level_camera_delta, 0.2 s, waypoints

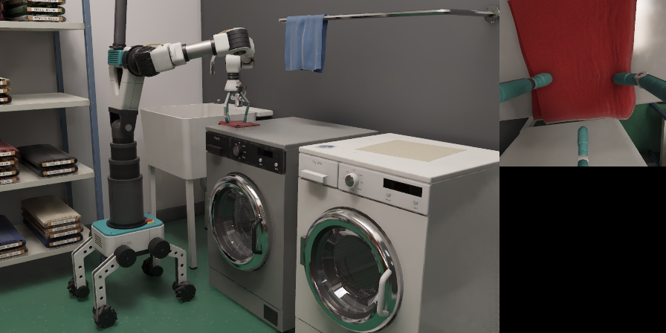R -80 376 2593, 0 100 -1, -100 0 2, 93, tips 0 -53 200, 45 26 199, -46 27 200. Base. Camera 1242, 0 23 97, 100 0 0

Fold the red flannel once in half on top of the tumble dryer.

R512502483500500500499t500501500i499500501m500500500 B500500500
